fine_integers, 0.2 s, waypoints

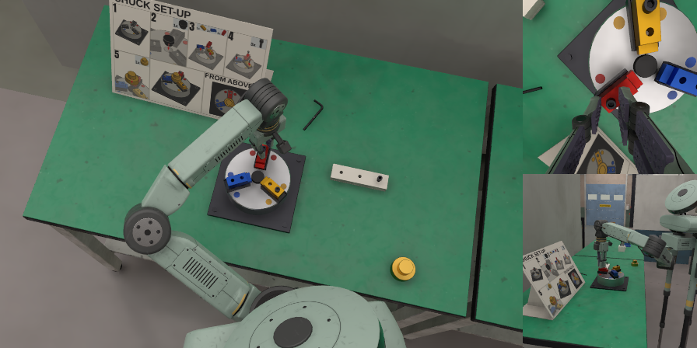R 658 -37 970, 0 0 -100, -46 89 0, 22. Base. Camera 124 72 2256, 34 -7 -94, -16 -99 1
65836,-3662,96977,-7486,30506,-1,2167,0,0,0

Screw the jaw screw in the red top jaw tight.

65950,-3580,96977,-15127,27529,1,2168,-21,0,-1
